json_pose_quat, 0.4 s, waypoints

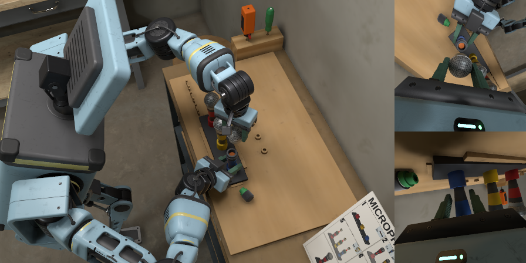R 540 -52 77, 67 57 -46, -65 76 -2, 41. L 553 -34 216, 0 0 -100, -78 62 0, 50. Base. Camera 430 -739 1291, 1 56 -83, 99 -11 -6
{"right": {"position": [0.540, -0.052, 0.077], "rotation": [0.488, -0.302, 0.800, 0.175], "gripper": 0.041}, "left": {"position": [0.553, -0.034, 0.216], "rotation": [0.002, -0.436, 0.900, 0.001], "gripper": 0.050}, "base": [0.000, 0.000, 0.000]}

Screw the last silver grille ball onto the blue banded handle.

{"right": {"position": [0.538, -0.055, 0.077], "rotation": [0.486, -0.302, 0.801, 0.175], "gripper": 0.049}, "left": {"position": [0.556, -0.032, 0.218], "gripper": 0.040}}
